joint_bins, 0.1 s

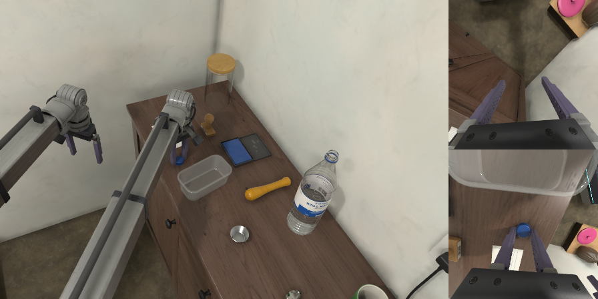R joints -5 223 224 0 -90 -51, 894 -98 15, 0 0 -100, -83 56 0, 30. L joints 0 155 188 0 -90 0, 794 170 15, 0 0 -100, 0 100 0, 80. Torso joints 545. Camera 144 -392 975, 65 13 -74, 31 -95 10

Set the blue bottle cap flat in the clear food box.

128 128 128 128 128 128 0 128 128 128 128 128 128 255 133
